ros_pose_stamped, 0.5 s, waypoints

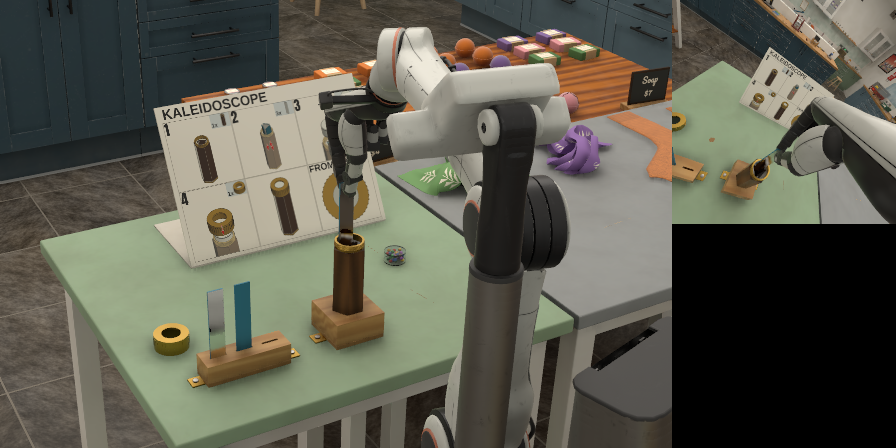R 516 -211 274, 5 -1 -100, 93 -38 5, 0, tips 20 58 176, 23 76 178, 9 64 89, -15 61 80, -31 59 72. Camera -621 920 1043, 63 -62 -47, -69 -72 2
pose: {position: {x: 0.5157, y: -0.2107, z: 0.2742}, orientation: {x: 0.829, y: 0.559, z: 0.017, w: 0.018}}
gripper: {position: 0.0000}
thumb: {thumb_x: 0.0200, thumb_y: 0.0577, thumb_z: 0.1764}
index: {index_x: 0.0232, index_y: 0.0761, index_z: 0.1780}
middle: {middle_x: 0.0092, middle_y: 0.0645, middle_z: 0.0894}
ring: {ring_x: -0.0147, ring_y: 0.0610, ring_z: 0.0797}
little: {little_x: -0.0313, little_y: 0.0593, little_z: 0.0724}

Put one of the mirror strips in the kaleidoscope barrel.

pose: {position: {x: 0.5164, y: -0.2107, z: 0.2614}, orientation: {x: 0.829, y: 0.558, z: 0.018, w: 0.018}}
gripper: {position: 0.0001}
thumb: {thumb_x: 0.0215, thumb_y: 0.0714, thumb_z: 0.1720}
index: {index_x: 0.0263, index_y: 0.0614, index_z: 0.1723}
middle: {middle_x: 0.0092, middle_y: 0.0645, middle_z: 0.0893}
ring: {ring_x: -0.0150, ring_y: 0.0614, ring_z: 0.0794}
little: {little_x: -0.0304, little_y: 0.0589, little_z: 0.0722}
